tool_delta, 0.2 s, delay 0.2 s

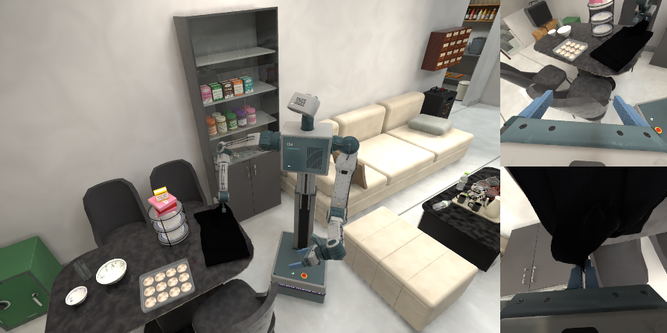R -333 1274 1467, -30 75 59, -93 -9 -36, 5. L 141 1062 775, -79 56 23, 45 29 85, 110. Camera 2162, -4 55 83, 100 8 0

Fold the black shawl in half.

R551505475497496495495 L500500500500500500500
